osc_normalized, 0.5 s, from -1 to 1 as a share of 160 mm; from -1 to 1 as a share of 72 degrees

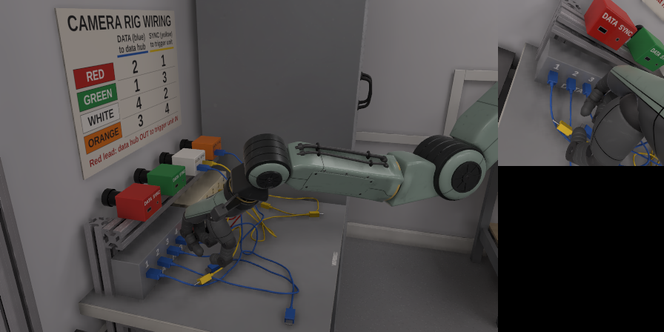R 628 473 68, 1 0 -100, 99 -11 1, 11, tips 23 35 129, 23 78 130, 8 52 89, -13 48 80. Camera 196 963 512, 53 -77 -36, -83 -56 0

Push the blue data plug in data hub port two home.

[0.024, 0.022, -0.132, 0.018, -0.006, -0.065, 0.88, 0.000, 0.013, -0.005, 0.004, -0.011, -0.006, 0.000, 0.000, 0.000, 0.000, 0.000, 0.000]
